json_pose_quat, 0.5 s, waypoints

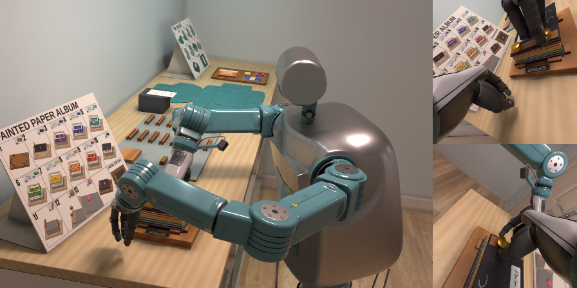R 492 115 88, 0 0 -100, 56 83 -1, 14, tips 8 27 124, 22 67 125, 7 45 70. L 614 197 48, 0 0 -100, -36 93 -1, 10, tips 15 -34 125, 21 -59 125, 4 -59 125. Base. Camera 641 1315 717, -18 -92 -35, -98 16 9
{"right": {"position": [0.492, 0.115, 0.088], "rotation": [0.001, -0.294, -0.956, 0.002], "gripper": 0.014, "thumb": [0.008, 0.027, 0.124], "index": [0.022, 0.067, 0.125], "middle": [0.007, 0.045, 0.070]}, "left": {"position": [0.614, 0.197, 0.048], "rotation": [0.001, -0.183, 0.983, -0.002], "gripper": 0.010, "thumb": [0.015, -0.034, 0.125], "index": [0.021, -0.059, 0.125], "middle": [0.004, -0.059, 0.125]}, "base": [0.000, 0.000, 0.000]}

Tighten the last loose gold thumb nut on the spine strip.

{"right": {"position": [0.492, 0.114, 0.088], "gripper": 0.000, "thumb": [0.011, 0.044, 0.123], "index": [0.023, 0.049, 0.121]}, "left": {"thumb": [0.015, -0.033, 0.124], "index": [0.021, -0.060, 0.125], "middle": [0.005, -0.060, 0.125]}}
